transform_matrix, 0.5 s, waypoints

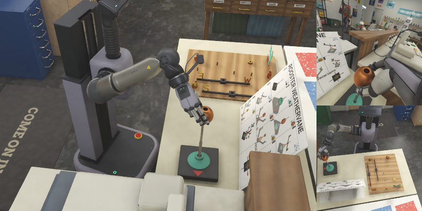R 571 -343 1053, 47 22 -85, 44 -90 2, 52, tips 12 8 104, 19 75 108, 5 70 106, -8 37 47. Base. Camera 758 -1106 1799, -30 67 -67, 92 40 -1
matrix: 0.762 0.441 0.475 0.571 0.384 -0.897 0.218 -0.343 0.522 0.016 -0.853 1.053; gripper: 0.052; thumb: 0.012 0.008 0.104; index: 0.019 0.075 0.108; middle: 0.005 0.070 0.106; ring: -0.008 0.037 0.047
base: 0.000 0.000 0.000

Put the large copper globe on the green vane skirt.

matrix: 0.752 0.442 0.489 0.569 0.383 -0.897 0.222 -0.342 0.537 0.021 -0.843 0.941; gripper: 0.037; thumb: 0.013 0.019 0.103; index: 0.019 0.077 0.107; middle: 0.005 0.060 0.103; ring: -0.008 0.036 0.047
